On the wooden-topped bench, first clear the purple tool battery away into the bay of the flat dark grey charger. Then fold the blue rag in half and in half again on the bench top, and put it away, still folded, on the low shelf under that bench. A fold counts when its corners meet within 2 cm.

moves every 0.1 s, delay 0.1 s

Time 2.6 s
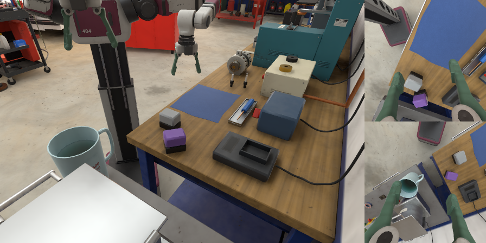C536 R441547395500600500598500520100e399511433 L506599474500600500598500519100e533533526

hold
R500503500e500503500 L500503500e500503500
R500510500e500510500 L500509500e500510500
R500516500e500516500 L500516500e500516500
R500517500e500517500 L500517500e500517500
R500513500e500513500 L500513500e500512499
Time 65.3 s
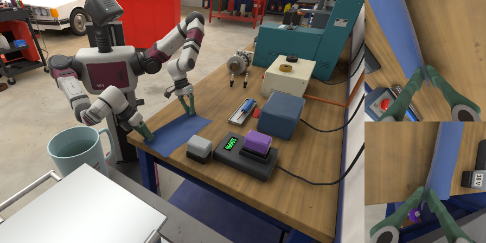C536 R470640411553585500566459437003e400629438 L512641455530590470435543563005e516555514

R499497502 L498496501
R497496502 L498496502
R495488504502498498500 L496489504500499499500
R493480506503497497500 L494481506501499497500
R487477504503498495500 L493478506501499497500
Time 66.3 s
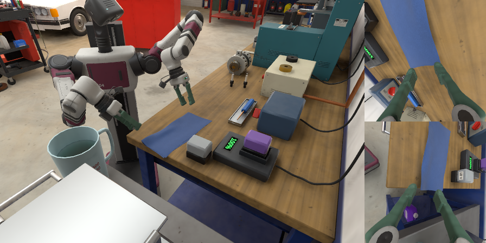C536 R454626411565575507561453437040e387629431 L508629459535589472435545562043e515554520

R447500502501497492500 L500500501
R447504508501496493500
R450509514501494495500
R454513518500494497500
R463512516500495498500
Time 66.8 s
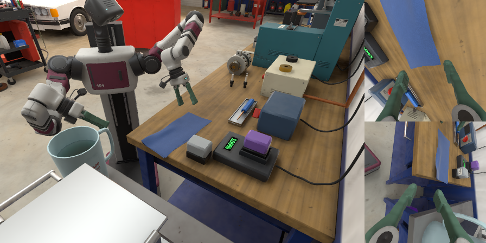C536 R423627415575565513558445440040e355641431 L508629459535589472435545562080e516554520

R474509513501496499500
R486505507
R496502502 L500500500
R501501500500499500500
hold
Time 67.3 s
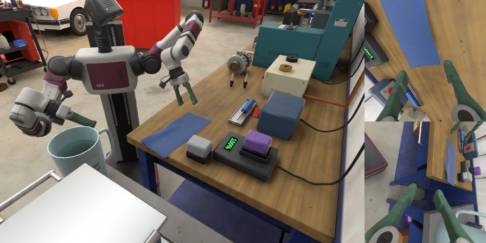C536 R413630419576563517560444442040e347644434 L508629459535589472435545562080e515554520

hold
hold
R500497500 L500497500e500497500
R500493500e500493500 L500493500e500493500
R499489500e499489500 L500489500e500489500
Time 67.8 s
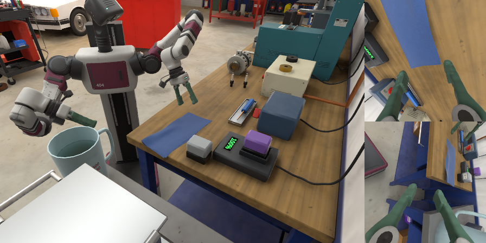C536 R413629419576563517560444443040e348643434 L508628459535589472435545562080e515553520

R499485500e499485500 L500485501e500484500
R500480500e500480500 L500480501e500480500
R500477500e500478499 L500477500e501480501
R500474501e500476497 L500474500e502483503
R500476500e500478498 L500476500e502482502
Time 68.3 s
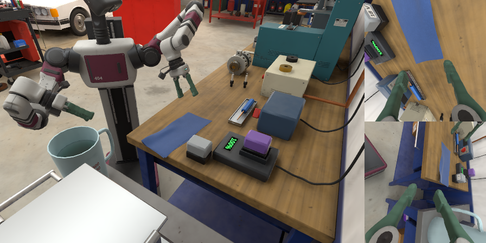C536 R413617419576563517560444443040e347631433 L508616459535589472435545562080e516543521

R500478500e500479499 L500478500e500480501
R500481500e500481500 L500481500e499480499
R500481500e500481500 L500481500e500481500
R500482500e500481501 L500481500e500481500
R500480500e500481500 L500480500e500481500
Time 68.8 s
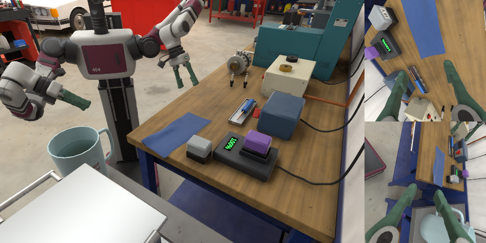C536 R413606419576563517560444443040e348622433 L508605458535589472435545562080e516534521

R500481500e500481500 L501481501e500481500
R500481500e500481501 L500482500e500479499
R500481500e500481500 L500481500e500479500
R500481500e500481500 L500480500e500480500
R500480500e500480500 L500480500e500480500
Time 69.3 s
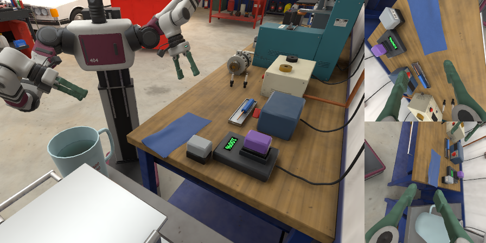C536 R413596419575563517560444443040e348611433 L508595458535589472435545562080e516523521

R500479501e500479500 L500479501e500480500
R500479501e500479500 L500479501e500479500
R500479500e500479500 L500479500e500479500
R500479500e500479500 L500479500e499479500
R500479500e500479500 L500479500e499479500
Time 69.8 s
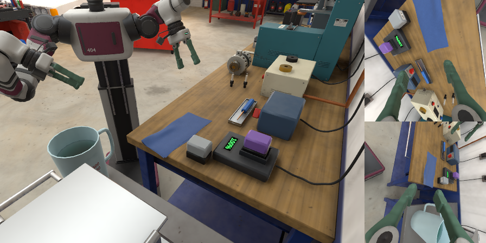C536 R413584419575563517560444443040e348599433 L508583459535589472435545562080e516511521

R499479500e500479500 L500479500e500479500
R500479500e500479500 L500479500e500479500
R500480500e500480501 L500480500e499479500
R500482500e500481501 L500482500e499478499
R500484500e499483503 L500484500e498477498
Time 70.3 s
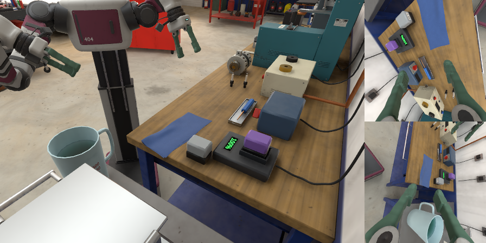C536 R413572419575563517560444443040e348587433 L508571459535589472435545562080e516499521

R500488500e500487503 L500488500e498480497
R500493500e500492501 L499493501e499489499
R500497500 L499497500
hold
hold
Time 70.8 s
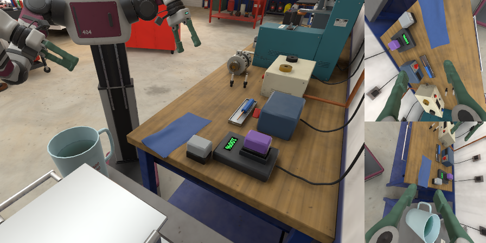C536 R413568419576563517560444443040e347582434 L508567459535589472435545562080e515491520

hold
hold
hold
L501499500
L502500498499499501500
L503501496497498502500
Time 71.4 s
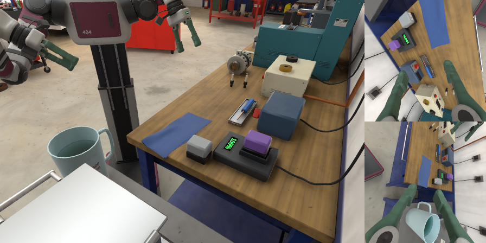C536 R413568419576563517560444443040e347581434 L508567458535589472435545562080e516492520

L505501494496497503500
L506501492495495504500
L507502490494494505500
L507504488493493506500
L508506486493492507500e517530500
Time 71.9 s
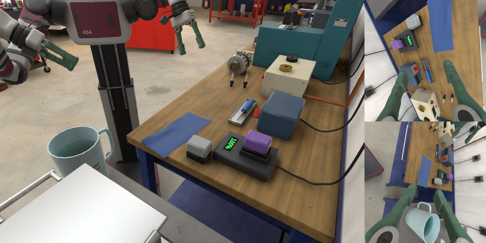C536 R413568419576563517560444443040e347581434 L512568453530589465425544550080e525504522

L509508486493491508500e517537497
L508510485493490509500e517542496
L506513483493489510500
L504516482493488511500
L502519482494487513500
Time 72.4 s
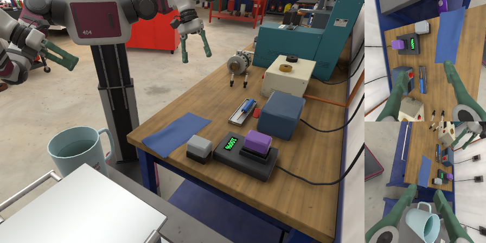C536 R413568419575563517560444443040e347581434 L516575444520589459410533527080e533529518

L500523482496484514500
L500528483498480514500
L499533485499477515500
L497537488501474516500
L493539490503473515500
